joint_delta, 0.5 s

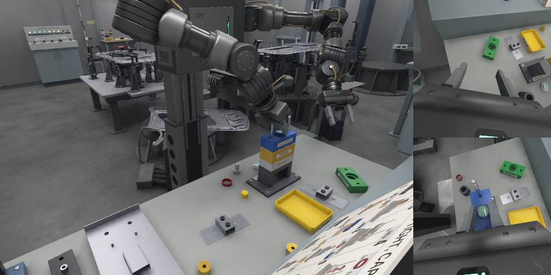R joints 98 29 -119 102 -27 11 -102, 532 -74 203, 2 62 -78, 100 -4 0, 28. L joints 88 52 -122 112 -13 -28 -80, 581 234 156, 61 -36 -71, -50 -86 0, 66. Torso joints 894. Base. Camera 953 -681 528, -71 54 -45, 61 79 -2

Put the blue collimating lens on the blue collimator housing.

R499498499498498502502515
